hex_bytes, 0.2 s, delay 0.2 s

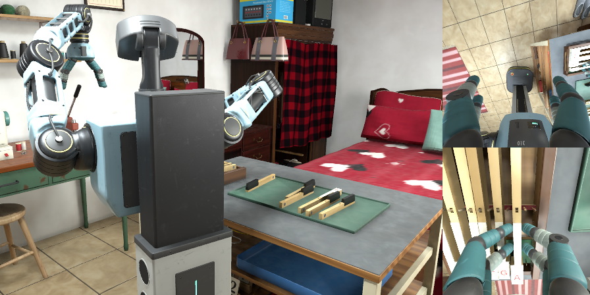R -55 452 1526, 2 100 2, 72 0 -70, 12, tips 19 -12 130, 19 16 131, -19 16 131, -19 -12 130. L -463 91 1313, 0 100 0, 83 0 56, 112, tips 19 66 131, 19 -66 131, -19 -66 131, -19 66 131. Base. Camera 520, 0 23 97, 100 0 0

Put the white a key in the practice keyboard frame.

7FA8067C8800800800D558007ED80080080E80080080D8018007E6800800800800800800800000800800800800800800800800800800800800800800800
